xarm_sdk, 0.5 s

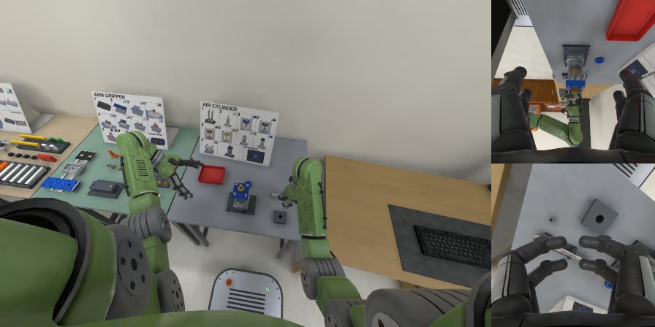R 463 -143 95, 0 0 -100, -51 86 0, 15, tips 18 -15 130, 18 15 130, -18 16 131, -18 -16 131. L 449 280 201, 0 -64 -76, 100 0 0, 126, tips 18 74 147, 18 -74 147, -18 -74 147, -18 74 147. Base. Camera 106 12 840, 58 8 -81, 14 -99 0
right.set_servo_cartesian([463.4, -142.8, 95.4, -179.9, 0.1, -149.4])
right.set_gripper_position(98)
right.move_thumb(18.4, -15.4, 130.5)
right.move_index(18.4, 15.1, 130.4)
right.move_middle(-18.4, 15.6, 130.5)
right.move_ring(-18.4, -16.1, 131.0)
left.set_servo_cartesian([449.4, 280.5, 201.5, -179.8, 40.2, 89.9])
left.set_gripper_position(850)
left.move_thumb(18.4, 74.0, 146.6)
left.move_index(18.4, -74.1, 146.5)
left.move_middle(-18.4, -74.1, 146.5)
left.move_ring(-18.4, 74.1, 146.5)
base.move(0.0, 0.0, 0.0)

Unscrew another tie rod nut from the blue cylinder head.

right.set_servo_cartesian([473.1, -104.8, 134.5, -180.1, 0.1, -127.7])
right.set_gripper_position(101)
right.move_thumb(18.4, -15.7, 130.1)
right.move_index(18.4, 15.9, 130.3)
right.move_middle(-18.4, 15.5, 131.2)
right.move_ring(-18.4, -16.0, 131.0)
left.set_servo_cartesian([449.2, 280.4, 201.5, -179.8, 40.2, 89.9])
